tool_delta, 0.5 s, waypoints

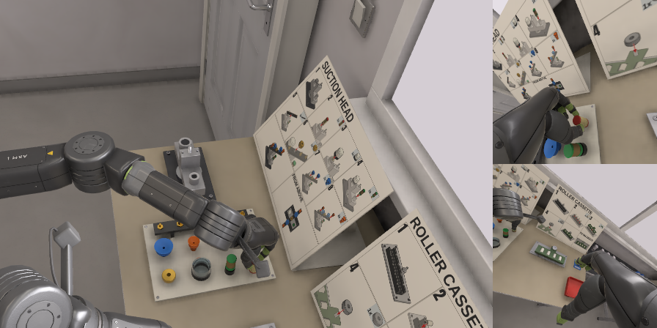R -58 662 237, 0 100 0, 100 0 7, 96, tips 15 -12 123, 21 106 124, 4 106 125, -13 107 122, -28 104 102. L 124 906 551, 0 100 0, -77 0 -63, 7, tips 15 -30 125, 16 -60 126, 6 -44 73, -10 -40 65, -21 -39 58. Base. Camera 954, 8 74 67, 99 -11 0

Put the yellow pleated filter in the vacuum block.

R500500500500500500500 L442489454501500496493t501487497i501511497m500500494r500500494l501500496 B500500500
